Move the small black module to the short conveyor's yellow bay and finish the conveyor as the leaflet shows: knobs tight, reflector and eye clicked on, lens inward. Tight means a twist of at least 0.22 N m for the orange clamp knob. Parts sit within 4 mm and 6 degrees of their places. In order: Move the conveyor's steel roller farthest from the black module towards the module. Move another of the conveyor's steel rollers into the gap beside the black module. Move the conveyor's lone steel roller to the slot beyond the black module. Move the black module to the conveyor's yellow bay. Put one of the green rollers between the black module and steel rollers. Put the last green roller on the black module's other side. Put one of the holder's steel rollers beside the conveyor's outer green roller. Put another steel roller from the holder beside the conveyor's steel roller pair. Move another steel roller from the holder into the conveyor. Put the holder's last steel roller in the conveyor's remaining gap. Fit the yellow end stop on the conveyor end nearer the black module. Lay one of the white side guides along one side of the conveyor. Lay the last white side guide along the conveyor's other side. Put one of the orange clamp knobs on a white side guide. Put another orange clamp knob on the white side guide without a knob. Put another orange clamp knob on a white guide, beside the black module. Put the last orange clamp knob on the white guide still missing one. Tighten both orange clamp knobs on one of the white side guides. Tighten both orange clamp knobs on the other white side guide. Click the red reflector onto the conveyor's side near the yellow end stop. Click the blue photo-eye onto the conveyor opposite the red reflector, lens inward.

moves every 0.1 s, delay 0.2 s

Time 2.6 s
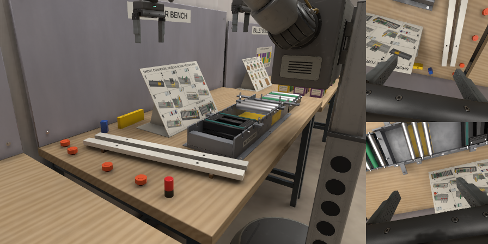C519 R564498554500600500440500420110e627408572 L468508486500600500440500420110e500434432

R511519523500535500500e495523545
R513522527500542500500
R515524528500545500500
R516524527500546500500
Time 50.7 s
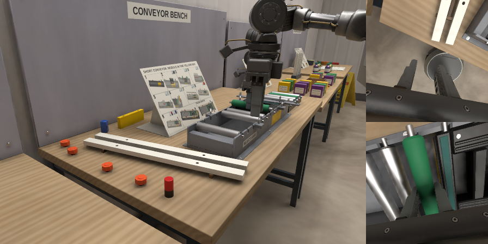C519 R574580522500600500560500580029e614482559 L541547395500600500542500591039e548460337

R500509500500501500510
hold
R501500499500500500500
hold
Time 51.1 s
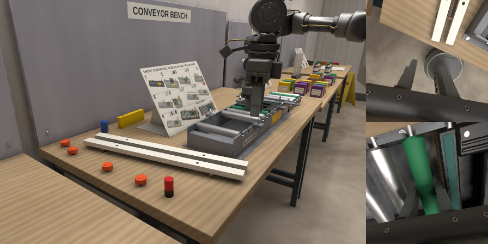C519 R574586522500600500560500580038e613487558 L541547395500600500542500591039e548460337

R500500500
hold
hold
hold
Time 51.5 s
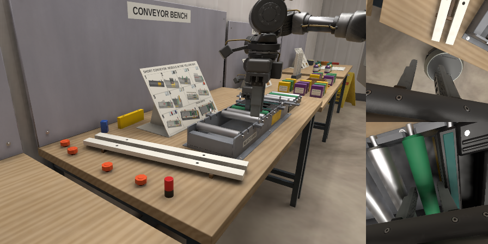C519 R574586522500600500560500580039e613487558 L541547395500600500542500591039e548460337

R500492500
R500483500
R501474501
R503471504
R512475517
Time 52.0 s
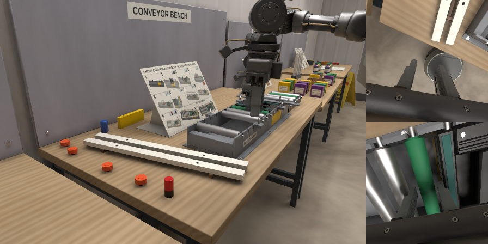C519 R574583522500600500560500580039e613485559 L541547395500600500542500591039e548460337

R523483532e530486526
R533492546e541491534
R539496554e550493537
R541498556
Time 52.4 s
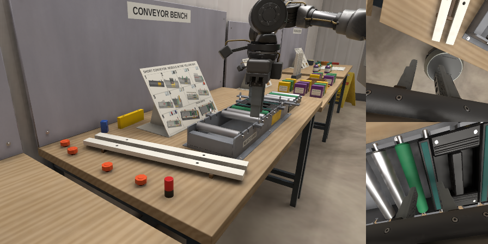C519 R580573530500600500560500580039e620479564 L541547395500600500542500591039e548460337

R541499555
R541499555
R541499556
R541499556e558502519
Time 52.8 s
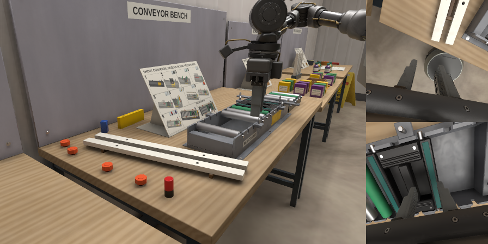C519 R597572553500600500560500580039e642477579 L541547395500600500542500591039e548460337

R541500557e557503515
R540499556e554505511
R541499556e549507507
R541499556
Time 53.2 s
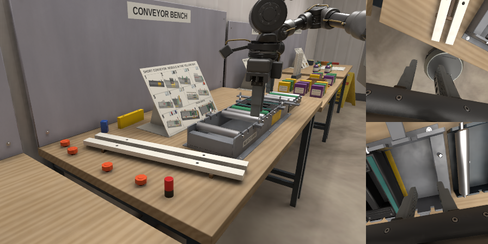C519 R614572576500600499560501580039e666479587 L541547396500600500542500591039e548460337

R541499557
R541499557
R541499557
R540499556
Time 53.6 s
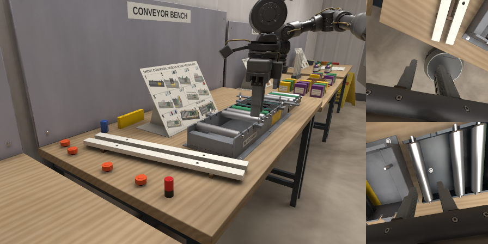C519 R631571598500600499560501580039e686483588 L541547395500600500542500591039e548460337

R540500555
R537504552e507501499
R533508547e497504501
R522512534
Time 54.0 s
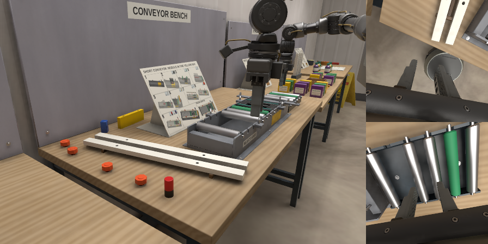C519 R648572621500600499560501580039e696486588 L541547395500600500542500591039e548460337

R513516519
R504513508
R500507503
hold
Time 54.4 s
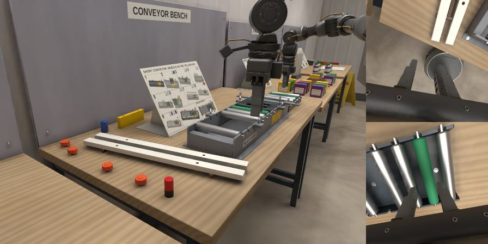C519 R657577632500600499560501580039e694489588 L541547396500600500542500591039e548460337

hold
hold
R500507500
R500515500e499510501
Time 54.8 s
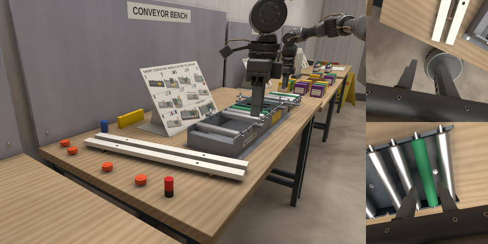C519 R657578633500600500560500580039e694489589 L541547395500600500542500591039e548460337

R500526500e497516502
R500533500e494518501
R500530500
R500523500
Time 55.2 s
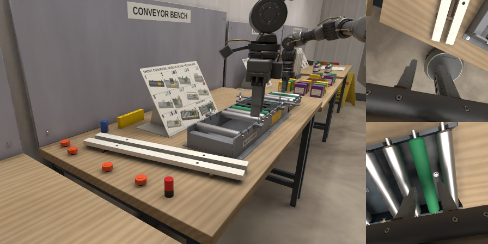C519 R657586633500600500560500580039e693493589 L541547395500600500542500591039e548460337

R499513500
R499507499
hold
hold
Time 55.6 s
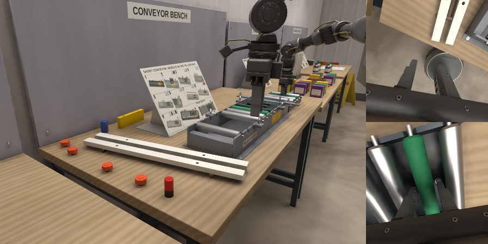C519 R657594633500600500560500580039e690497589 L541547396500600500542500591039e548460337

hold
R500500500500500500461
hold
hold
hold
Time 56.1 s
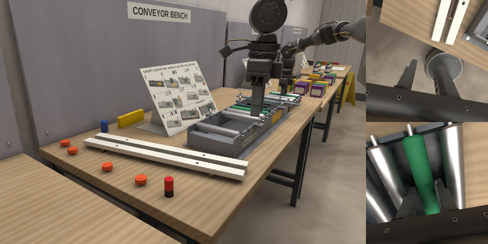C519 R657595633500600500560500580039e690497589 L541547395500600500542500591039e548460337

hold
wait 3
R500492500
R500483500
R500473499
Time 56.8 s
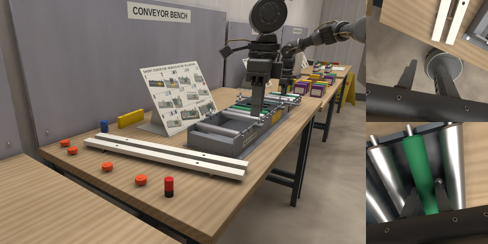C519 R657595633500600500560500580029e690497589 L541547395500600500542500591039e548460337

R499468496
R492471487
R482477475
R471483461
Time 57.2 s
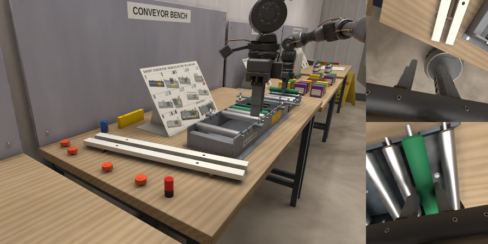C519 R656584632500600500560500580029e693494589 L541547396500600500542500591039e548460337

R465487451
R462489447
R461490445e484491501
R461491445
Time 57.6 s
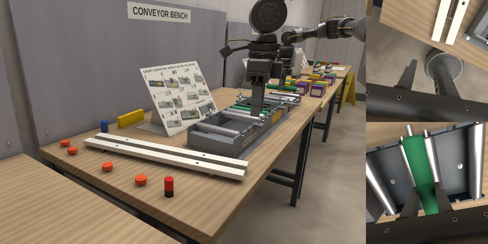C519 R644578616500600501560499580029e695492588 L541547396500600500542500591039e548460337

R461491445e469486500
R461491445e464484499
R461490446
R460490445
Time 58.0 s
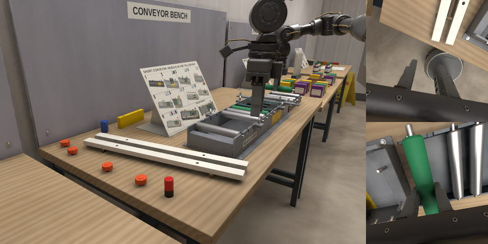C519 R628574594501600501560499580029e687488589 L541547396500600500542500591039e548460337

R461493445e451483492
R465498450e452486490
R469503456e456491489
R478510469
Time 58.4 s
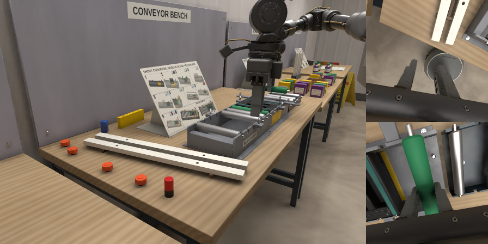C519 R612571573500600501560499580029e669482587 L541547396500600500542500591039e548460337

R488513483
R496511494
R500506499
R500502500
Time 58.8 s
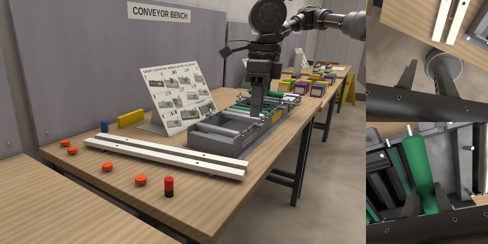C519 R604574562501600500560499580029e655481584 L541547395500600500542500591039e548460337

hold
hold
hold
hold
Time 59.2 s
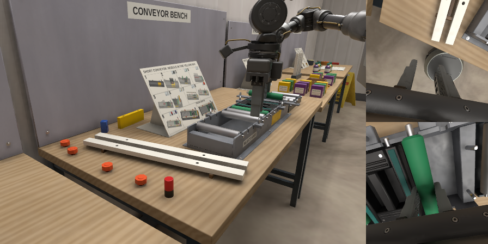C519 R604576562500600500560500580029e654482584 L541547395500600500542500591039e548460337

R501507500
R501516500
R501521500
R500521500
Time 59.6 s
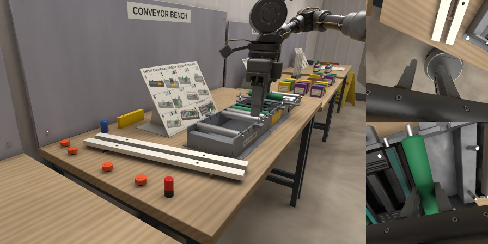C519 R604578562500600500560500580029e654483584 L541547395500600500542500591039e548460337

R500515500
R500509499500500500510
R500503499
hold
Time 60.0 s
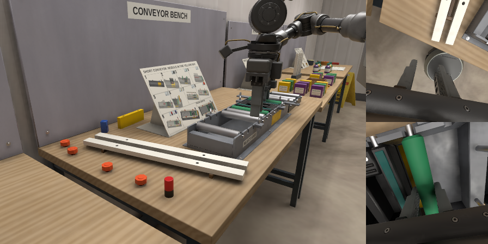C519 R604586562501600500560500580029e652488584 L541547396500600500542500591039e548460337

hold
hold
hold
hold
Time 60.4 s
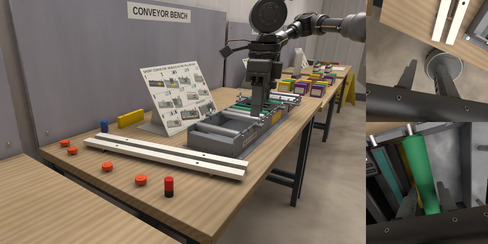C519 R604586561501600500560500580039e652488584 L541547395500600500542500591039e548460337

R500491500
R500482500
R501474501
R504472504
R513477518
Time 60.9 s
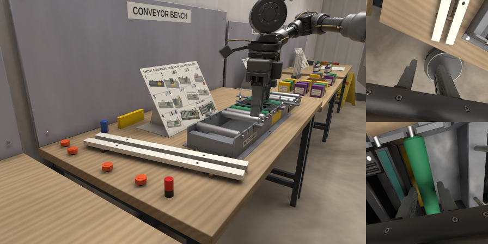C519 R604583562500600500560500580039e653486584 L541547395500600500542500591039e548460337

R524485533e535491508
R534494547
R539499554
R541502557
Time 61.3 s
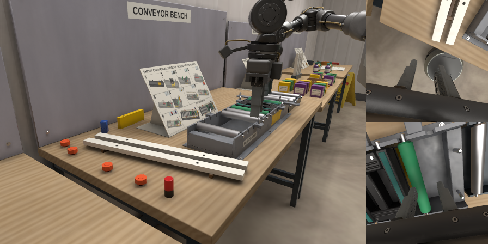C519 R609574568500600500560500580039e662482586 L541547395500600500542500591039e548460337

R541501558
R541501556
R541501557e535507500
R541502557e527505499
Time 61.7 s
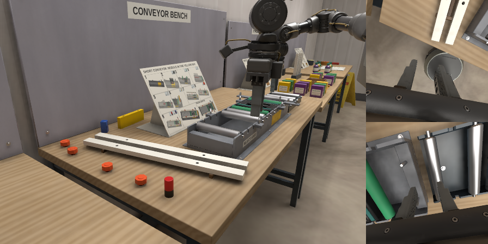C519 R625574591500600499560500580039e682485589 L541547396500600500542500591039e548460337

R541502558e519504499
R540502558e513503499
R540502557501500500500e504504500
R538502555e496501500
